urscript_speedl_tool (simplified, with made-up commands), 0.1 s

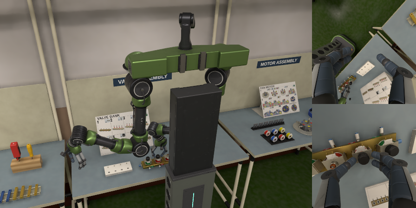R 9 1214 1454, -16 99 -3, -97 -17 -18, 35, tips 0 -27 146, 12 25 146, -12 25 146. L -445 974 1099, 0 100 0, -79 0 61, 60, tips 0 39 145, 12 -38 146, -12 -38 147. Base. Camera 2111, 0 48 88, 100 0 0

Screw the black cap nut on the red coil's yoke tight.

right: speedl(in_tool([0.000, 0.000, 0.000, 0.01, 0.31, -2.16]), a=5)
right: rq_move(182)
right: set_thumb([0.000, 0.000, 0.000])
right: set_index([0.000, 0.000, 0.000])
right: set_middle([0.000, 0.000, 0.000])
left: speedl(in_tool([0.000, 0.000, 0.000, 0.00, 0.00, 0.00]), a=5)
left: rq_move(133)
left: set_thumb([0.000, 0.000, 0.000])
left: set_index([0.000, 0.000, 0.000])
left: set_middle([0.000, 0.000, 0.000])
set_base([0.000, 0.000, 0.00])
